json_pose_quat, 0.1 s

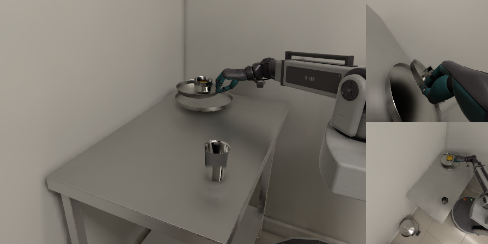R 591 -296 69, 57 5 -82, 73 42 54, 0, tips 16 45 120, 20 58 122, 5 54 122, -13 53 119, -27 53 107. Camera 180 906 519, 40 -81 -44, -90 -44 0
{"arm": {"position": [0.591, -0.296, 0.069], "rotation": [0.238, 0.506, 0.809, 0.182], "gripper": 0.000, "thumb": [0.016, 0.045, 0.120], "index": [0.020, 0.058, 0.122], "middle": [0.005, 0.054, 0.122], "ring": [-0.013, 0.053, 0.119], "little": [-0.027, 0.053, 0.107]}}

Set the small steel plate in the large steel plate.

{"arm": {"position": [0.590, -0.311, 0.060], "rotation": [0.245, 0.522, 0.798, 0.175], "thumb": [0.013, 0.080, 0.096], "index": [0.020, 0.035, 0.113], "middle": [0.005, 0.038, 0.113], "ring": [-0.012, 0.051, 0.118], "little": [-0.027, 0.054, 0.107]}}
